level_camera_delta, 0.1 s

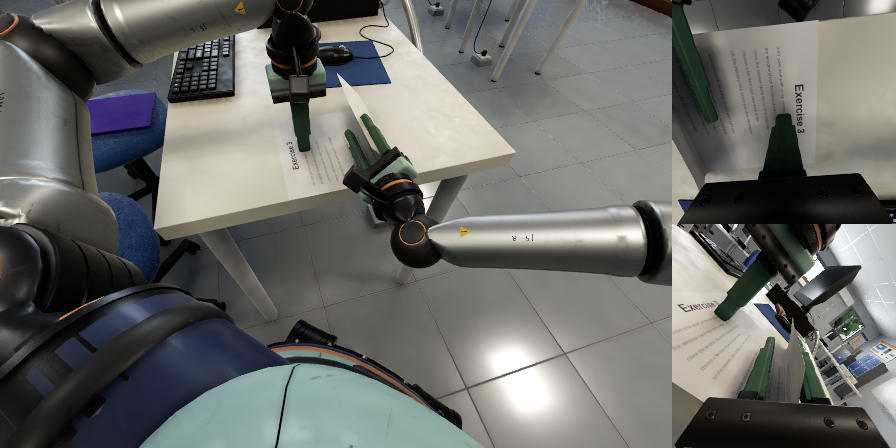R 39 291 391, -28 -1 96, 70 -68 20, 26. L -59 331 402, -1 100 2, -97 0 -26, 0. Camera 1084, 0 83 56, 100 0 0

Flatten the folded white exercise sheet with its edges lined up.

R492506498504500482492 L500502500500500500501
